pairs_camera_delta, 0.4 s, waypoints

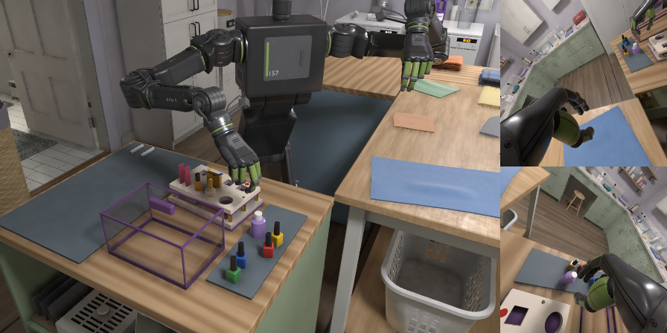R -15 44 1026, 0 86 50, 70 36 -61, 26, tips 14 26 124, 24 67 126, 6 67 126, -10 40 66, -22 39 60. L 444 -236 1162, -1 87 49, 17 -49 86, 32, tips 15 -23 124, 24 -70 125, 7 -70 125, -10 -41 66, -21 -39 60. Base. Camera 698, 1 -87 -50

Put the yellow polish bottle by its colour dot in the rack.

R: position x=+70 y=+33 z=-46 rotation rx=-0.3 ry=-23.7 rz=-13.6 grip=+2 thumb thumb_x=+0 thumb_y=+0 thumb_z=+0 index index_x=+0 index_y=+0 index_z=+0 middle middle_x=+0 middle_y=+1 middle_z=+0 ring ring_x=+0 ring_y=+0 ring_z=+0 little little_x=+0 little_y=+0 little_z=+0 | L: position x=+0 y=+0 z=+0 rotation rx=+0.0 ry=+0.0 rz=+0.1 thumb thumb_x=+0 thumb_y=+0 thumb_z=+0 index index_x=+0 index_y=+1 index_z=+0 middle middle_x=+0 middle_y=+1 middle_z=+0 ring ring_x=+0 ring_y=+0 ring_z=+0 little little_x=+0 little_y=+0 little_z=+0 | base forward=+0 left=+0 turn_left=+0.0
